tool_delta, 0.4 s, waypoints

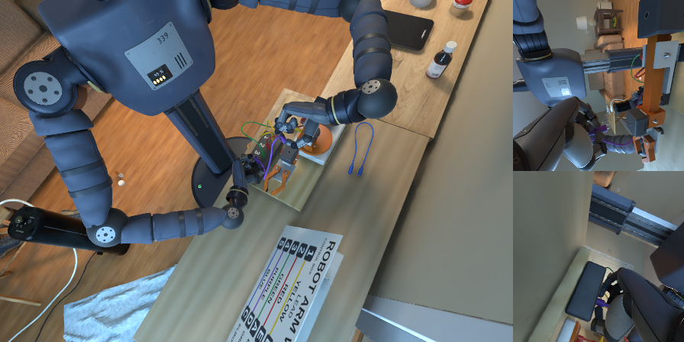R -117 801 368, 74 28 61, -62 -7 78, 7, tips 13 31 106, 18 61 108, 6 44 64, -10 43 56, -22 41 51. L -32 566 301, -64 57 -51, 64 4 -77, 0, tips 17 -35 106, 19 -55 108, 6 -45 63, -10 -43 56, -22 -42 51. Base. Camera 869, -15 91 38, 99 16 0

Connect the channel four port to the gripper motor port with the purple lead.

R496498473500500500505t503498500i499506500m500500510r500498507l501498505 L517509504503494502500t502485492i503515489m500500500r500500500l500500500 B500500500
